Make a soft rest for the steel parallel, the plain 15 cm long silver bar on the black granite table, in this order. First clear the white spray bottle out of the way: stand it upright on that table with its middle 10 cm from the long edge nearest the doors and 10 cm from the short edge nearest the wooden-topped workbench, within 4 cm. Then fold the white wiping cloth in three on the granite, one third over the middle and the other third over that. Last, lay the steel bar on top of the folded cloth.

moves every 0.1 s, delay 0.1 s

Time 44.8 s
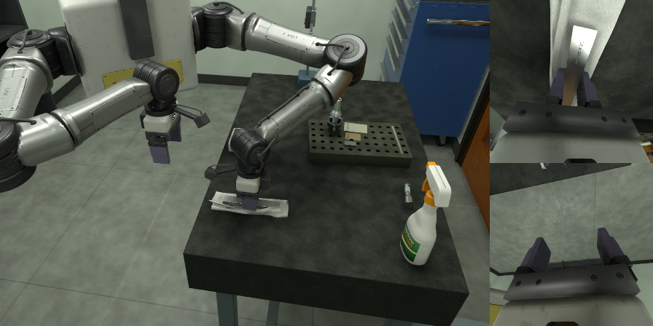C538 R453636437500600500483500401080e394596380 L502678434500600500520500598024e562598478

hold
hold
hold
L500498500
L500487500
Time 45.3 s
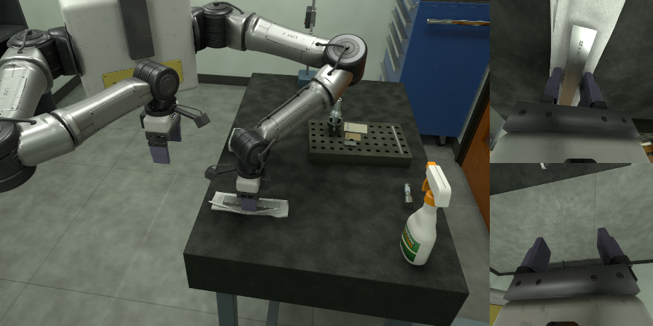C538 R453636437500600500483500401080e394596380 L502678434500600500520500598035e562598478

L501475500
L504463499
L507456498
L511450497e507468514
L514449497
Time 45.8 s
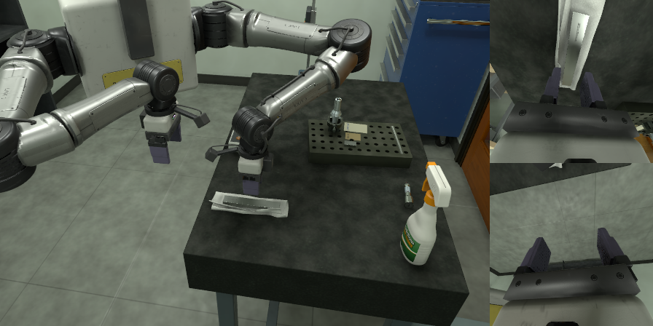C538 R453636437500600500483500401080e394596380 L505658433500600500520500598035e565586483

L516450497
L515454498
L511464498
L507476498
L503488498
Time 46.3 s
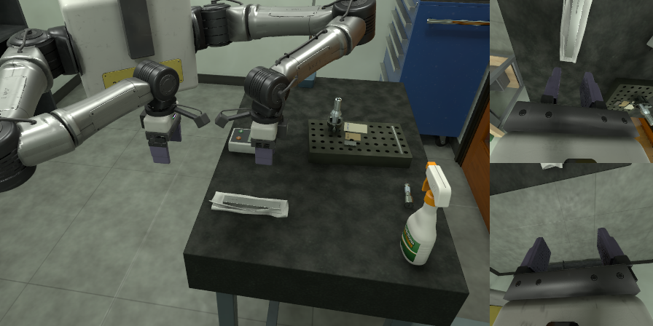C538 R453636437500600500483500401080e394596380 L512637432500600500520500598035e567576490

L501497499
hold
hold
hold
L500500500
